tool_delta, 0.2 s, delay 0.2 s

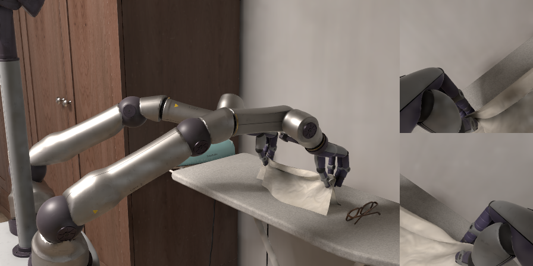R 378 521 1380, 15 98 11, 80 -18 58, 0, tips 17 37 137, 22 52 137, 5 51 137, -12 53 134. L 222 521 1582, 14 98 11, -80 18 -58, 0, tips 18 -37 137, 23 -54 138, 6 -53 138, -12 -53 134. Camera 1488, 0 26 97, 100 1 0

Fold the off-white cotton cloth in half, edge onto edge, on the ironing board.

R500528465488499500500t502524491i499486494m500494497r500500500 L500472467511501500499t502475491i499516493m500507496r500500500
